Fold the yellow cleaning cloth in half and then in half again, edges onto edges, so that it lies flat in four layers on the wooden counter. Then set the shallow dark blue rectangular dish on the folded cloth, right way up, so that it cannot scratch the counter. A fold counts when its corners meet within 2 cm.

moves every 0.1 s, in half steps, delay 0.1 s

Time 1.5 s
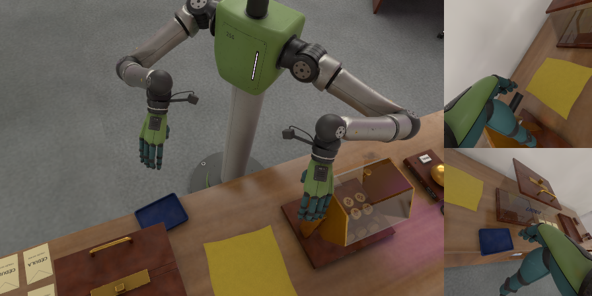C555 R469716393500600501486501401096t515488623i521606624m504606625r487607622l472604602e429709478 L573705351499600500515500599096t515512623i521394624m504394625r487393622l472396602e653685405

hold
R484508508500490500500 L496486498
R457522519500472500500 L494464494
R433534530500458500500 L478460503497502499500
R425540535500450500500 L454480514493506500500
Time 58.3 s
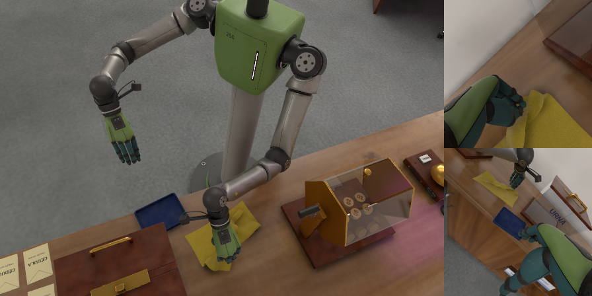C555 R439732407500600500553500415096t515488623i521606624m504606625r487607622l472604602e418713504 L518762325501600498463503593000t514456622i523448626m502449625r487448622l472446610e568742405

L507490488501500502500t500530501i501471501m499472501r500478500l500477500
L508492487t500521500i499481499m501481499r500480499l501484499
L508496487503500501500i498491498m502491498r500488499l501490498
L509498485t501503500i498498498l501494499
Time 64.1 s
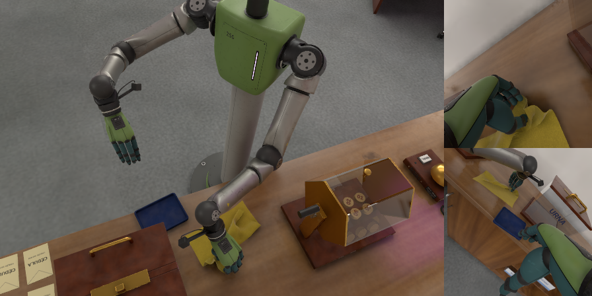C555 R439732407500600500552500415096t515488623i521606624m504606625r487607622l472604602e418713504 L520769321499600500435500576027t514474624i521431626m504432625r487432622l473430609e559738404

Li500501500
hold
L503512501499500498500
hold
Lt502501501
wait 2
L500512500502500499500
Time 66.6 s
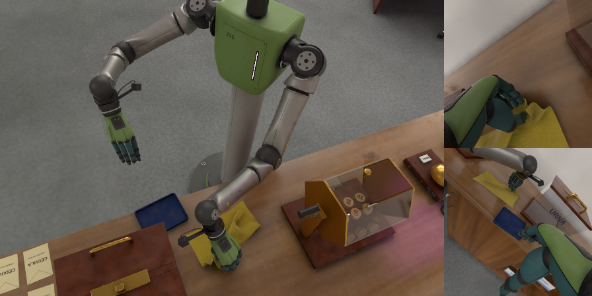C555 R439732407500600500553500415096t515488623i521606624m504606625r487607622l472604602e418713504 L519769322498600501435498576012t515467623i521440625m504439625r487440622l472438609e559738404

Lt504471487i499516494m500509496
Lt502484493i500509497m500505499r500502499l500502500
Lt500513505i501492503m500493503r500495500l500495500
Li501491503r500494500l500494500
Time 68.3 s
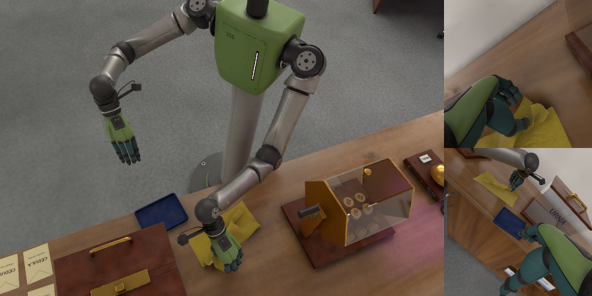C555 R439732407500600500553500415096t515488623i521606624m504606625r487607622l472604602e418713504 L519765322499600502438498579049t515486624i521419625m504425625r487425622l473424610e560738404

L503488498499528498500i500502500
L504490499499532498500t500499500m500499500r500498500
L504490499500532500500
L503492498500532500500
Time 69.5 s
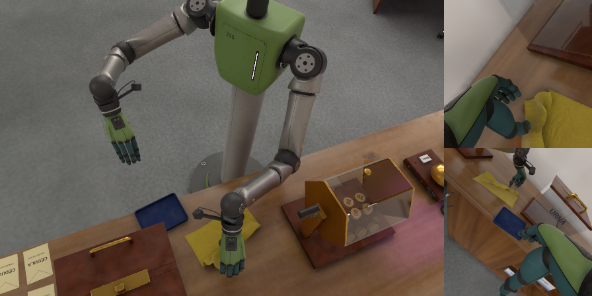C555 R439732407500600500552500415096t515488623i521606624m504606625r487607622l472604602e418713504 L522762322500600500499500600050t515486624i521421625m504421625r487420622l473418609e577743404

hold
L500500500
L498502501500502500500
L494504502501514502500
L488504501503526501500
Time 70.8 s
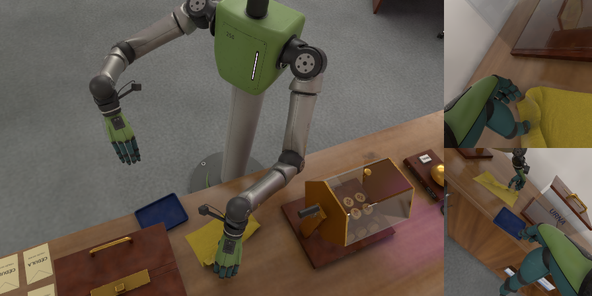C555 R439732407500600500552500415096t515488623i521606624m504606625r487607622l472604602e418713504 L519766322500600502522498597050t515486624i521421625m504421625r487420622l473418609e581743404

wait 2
L500504500
L500510500501502497500
L500512500
L500510500500500500500
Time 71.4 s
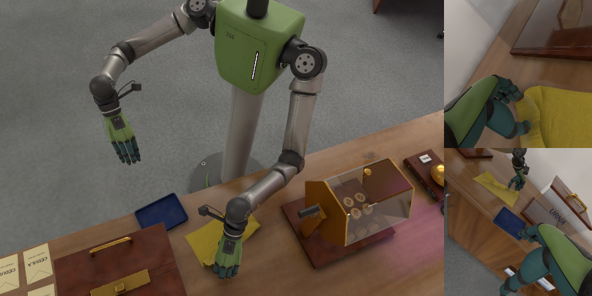C555 R439732407500600500553500415096t515488623i521606624m504606625r487607622l472604602e418713504 L519767322501600503523497597050t515486624i521421625m504421625r487420622l473418609e580743404

L501510502
L500510500
L500510500
L500500500
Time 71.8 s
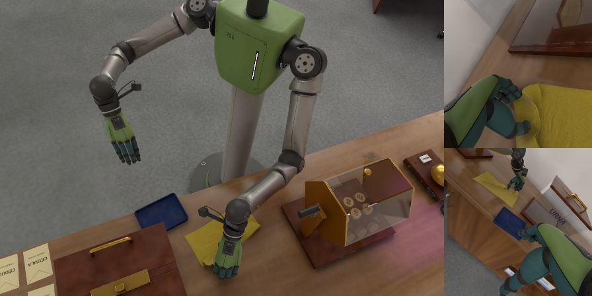C555 R439732407500600500553500415096t515488623i521606624m504606625r487607622l472604602e418713504 L519769322501600503523497597050t515486624i521421625m504421625r487420622l473418609e581744405

hold
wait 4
L498504501
L498508501i499500501
hold
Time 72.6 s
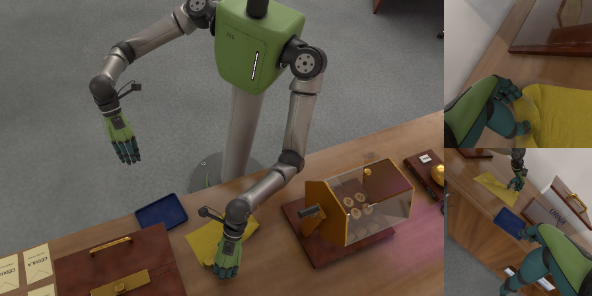C555 R439732407500600500553500415096t515488623i521606624m504606625r487607622l472604602e418713504 L519769322501600502523498597050t515486624i521421625m504421625r487420622l473418609e581744405

Li500499501
L501510502
hold
Li501498500
Lt501499501
hold
L501510502502500499500i500497500
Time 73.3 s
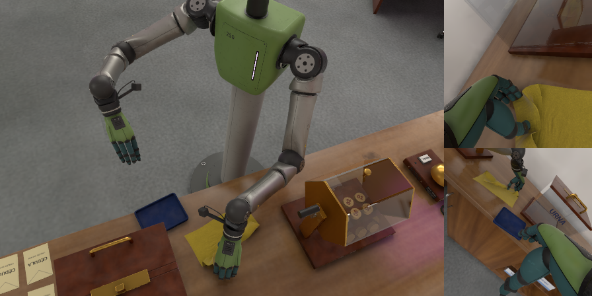C555 R439732407500600500553500415096t515488623i521606624m504606625r487607622l472604602e418713504 L519769322500600502523498597050t515486625i521422625m504421625r487420622l473418609e581744405

L501510502500500500500
hold
hold
Lt501500499i501499500
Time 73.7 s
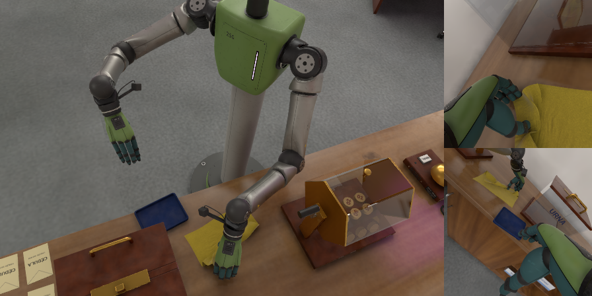C555 R439732407500600500552500415096t515488623i521606624m504606625r487607622l472604602e418713504 L519769322500600501523499597050t515486624i521420625m504421625r487420622l473418609e581744405

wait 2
L501510504t500494500i500505500m500505500r500506500l500504500
L500510507t500488500i500511500m500511500r500511500l500510500
L501510509t500488500i500512500m500512500r500512500l500511500
L501510509t501490500i500512500m500505500r500506500l500509500
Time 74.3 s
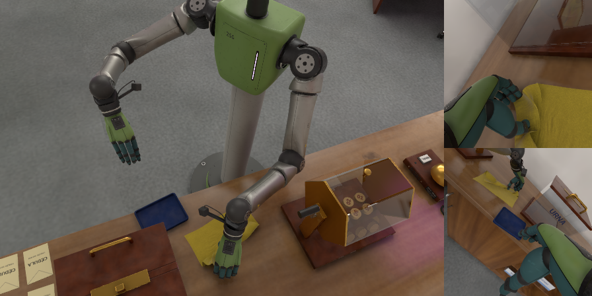C555 R439732407500600500552500415096t515488623i521606624m504606625r487607622l472604602e418713504 L519769323500600501523499597038t514480624i521426625m504428625r487428622l473425610e581745406

L503510508t501497500i500505500m500504500r500504500
L503510508t501497500i500504500
L503510508500500500500t501499500i500501500m500501500l500501500
L504510509t502485496i499510497m500504498r500505500l500505500
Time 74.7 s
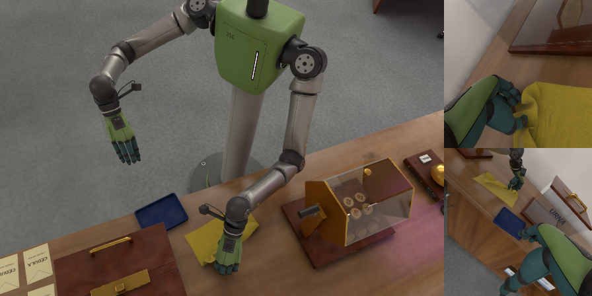C555 R439732407500600500552500415096t515488623i521606624m504606625r487607622l472604602e418713504 L519769324500600501523499597026t514474624i521432626m504434625r487434622l473432610e582745406

L502512511t504471489i499519494m500508497r500506500l500506500
L501510509t504468487i499519494m500509497
Lt502483493i500510497r500503500l500503500
Lt501493498i500507498m500502500r500503500l500503500
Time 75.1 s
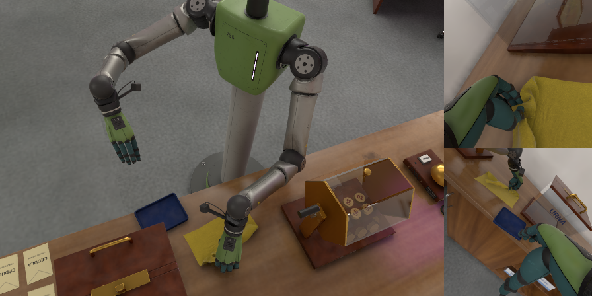C555 R439732407500600500553500415096t515488623i521606624m504606625r487607622l472604602e418713504 L520770325500600501523499597000t516456619i521442623m504441622r487440622l473438610e583746407

Lt500499500i500505499m500500501r500503500l500503500
Lt500502502i500504500m500499502r500503500l500503500
Lt499505502i500503500r500503500
Lt499505502i500502500l500502500
Lt499505502r500502500l500502500
Lt500505502i500500501
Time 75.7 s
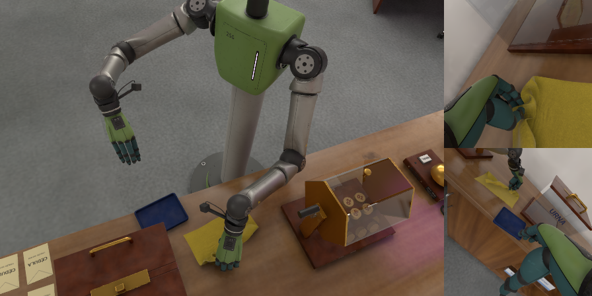C555 R439732407500600500553500415096t515488623i521606624m504606625r487607622l472604602e418713504 L520769325500600501522500597003t515462622i521444624m504442624r487445622l473443610e583746407

Li500499501
Lt500504502
Lm500499501r500501500l500501500
Lt500498500i500502500m500501501
L502508506t502484494i499510497m500505499l500501500
L503508508t504470485i499518492m501509496r500501500l500501500
L503508508t505465479i499521489m501510495r500502500l500502500
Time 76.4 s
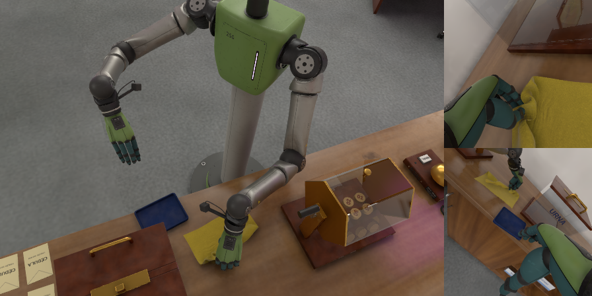C555 R439732407500600500553500415096t515488623i521606624m504606625r487607622l472604602e418713504 L520769326500600501523499597000t515458622i521445625m504445624r487447622l473445610e583746408

L502508506t505467480i498522489m501509496
Ll500502500
Li498523489m500510496r500502500
Lt506468480l500502500
Li497524489
Lm500510495
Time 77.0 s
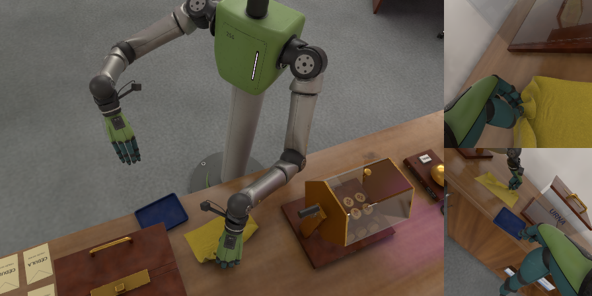C555 R439732407500600500553500415096t515488623i521606624m504606625r487607622l472604602e418713504 L520769326500600500522500597000t515456621i522445625m505446624r487450622l472448610e583746408

hold
Lt506467480m500511495r500501500
hold
Li497524488l500501500
Lt506466480r500501499
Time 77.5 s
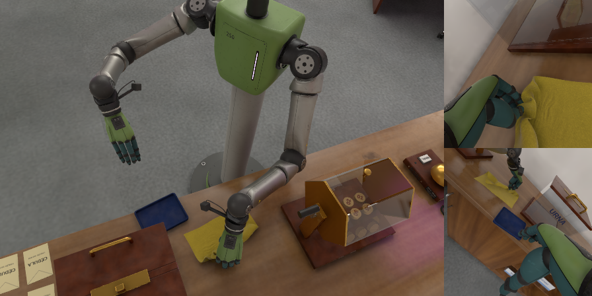C555 R439732407500600500552500415096t515488623i521606624m504606625r487607622l472604602e418713504 L520769326500600501523500597000t515456622i521445625m502447624r487451621l473449610e583746408

Li497525488
hold
Lt506466479m502511495r500501500l500501500
L501510502i497526488
L501506502
L499496503501498497500i497526487
L496486505499492498500t506465479m503511495r500501500l500501500
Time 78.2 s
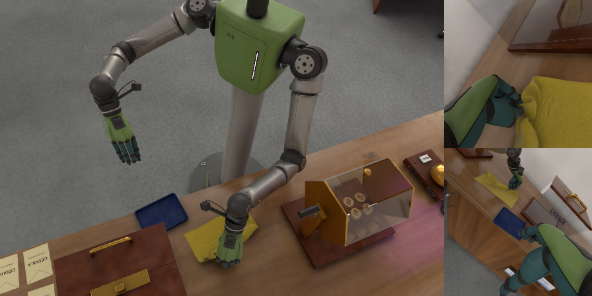C555 R439732407500600500553500415096t515488623i521606624m504606625r487607622l472604602e418713504 L520769327500600501522499597000t515456622i522445626m502448624r487452621l473450610e583746408

L493476507496486501500
L488472508493480500500i497527487
L485472510490476499500t506465478m501512494
L483476511491478501500
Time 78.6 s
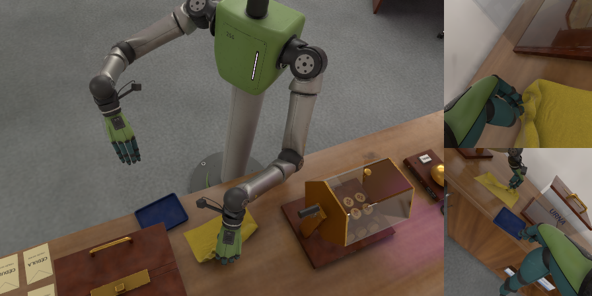C555 R439732407500600500552500415096t515488623i521606624m504606625r487607622l472604602e418713504 L518764328501600497510503599000t515456622i522445626m504448625r487453621l473451610e579747409

L492486506496488501500t506464478
hold
hold
hold
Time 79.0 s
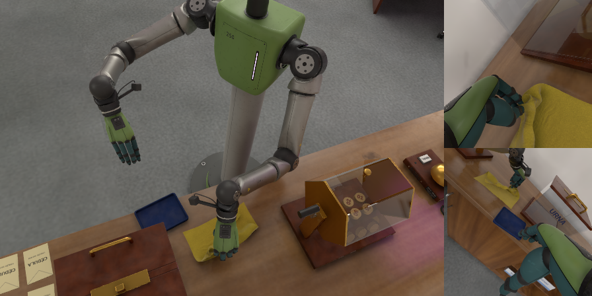C555 R439732407500600500553500415096t515488623i521606624m504606625r487607622l472604602e418713504 L517761329501600494503506600000t515456622i522445627m504448625r487453621l473451610e577747409

Li497528486
L496494501498498501500
L487478502496494501500
L477462505496492501500
L469458508496492501500
L467464512493488500500e468488492
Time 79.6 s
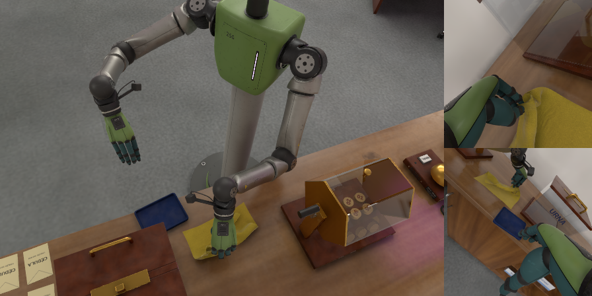C555 R439732407500600500552500415096t515488623i521606624m504606625r487607622l472604602e418713504 L513756330500600491498509600000t516456622i522445627m504448625r487453621l473451610e572745408

L467476515490480499500e473486489
L464486519489474498500e471486493
L465496523488470496500e462492504
L464504526486470497500e456496513
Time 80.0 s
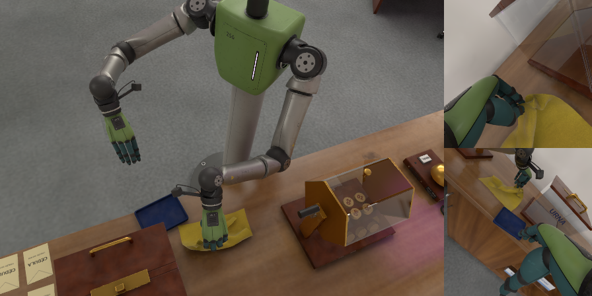C555 R439732407500600500553500415096t515488623i521606624m504606625r487607622l472604602e418713504 L506751333503599484482516597000t516456622i522445627m504448625r487453621l473451610e565743407

L467512526489470498500
L473518525491470497500
L475522524489470495500
L478526524489470495500
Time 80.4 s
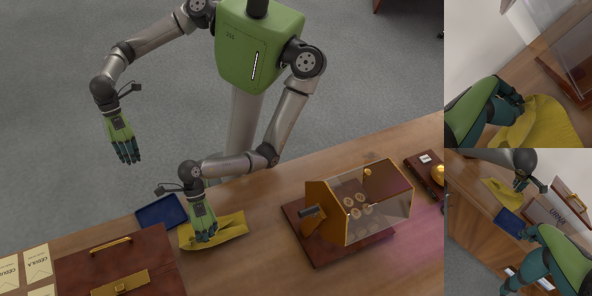C555 R439732407500600500553500415096t515488623i521606624m504606625r487607622l472604602e418713504 L499754338510597478461524589000t516456622i522445627m504448625r487453621l473451610e555742411

L479526523492472496500
L483522518493478497500
L489510509496488498500
hold
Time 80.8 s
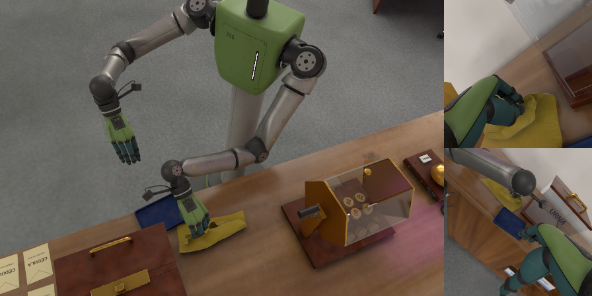C555 R439732407500600500553500415096t515488623i521606624m504606625r487607622l472604602e418713504 L496759343517595475446531578000t516456623i522445627m504448625r487453621l473451610e547740414

hold
hold
hold
L513486491504514502500
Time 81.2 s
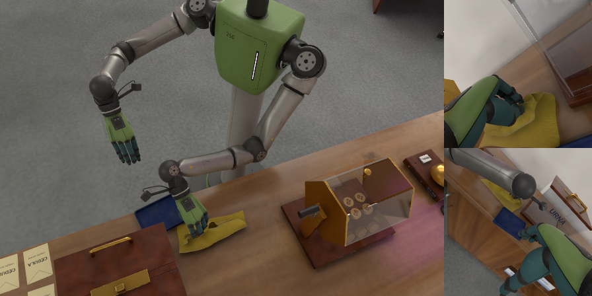C555 R439732407500600500553500415096t515488623i521606624m504606625r487607622l472604602e418713504 L495759343518595475446531578000t516456623i522445627m504448625r487453621l473451610e547740414

L527472482508526504500
L533466478512530507500
L532468476513532506500
L540478474512530504500
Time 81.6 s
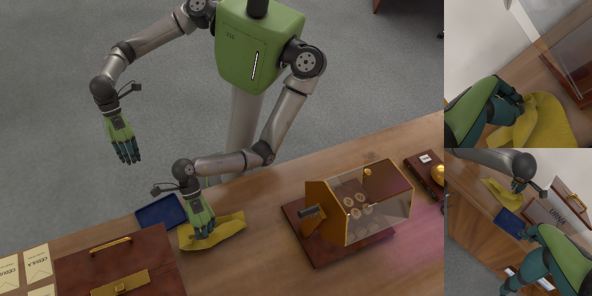C555 R439732407500600500552500415096t515488623i521606624m504606625r487607622l472604602e418713504 L501752339509597479463522590000t516456622i522445627m504448625r487453621l473451610e558743411

L549488472512526504500
L553500472513522506500e559504480
L554510469515518505500
L550520470512516504500
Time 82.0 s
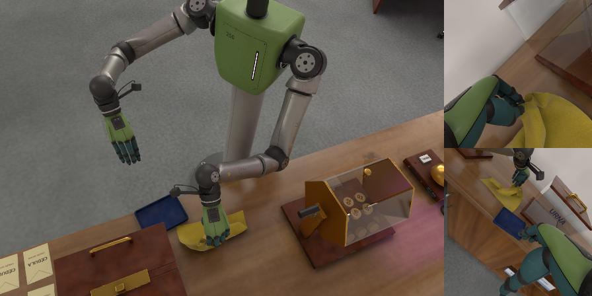C555 R439732407500600500552500415096t515488623i521606624m504606625r487607622l472604602e418713504 L512752332503599488479512597000t516456622i522445627m504448625r487453621l473451610e570744407

L543530474511512502500
L538534477510510501500
L533536478508508502500
L528536484508506502500
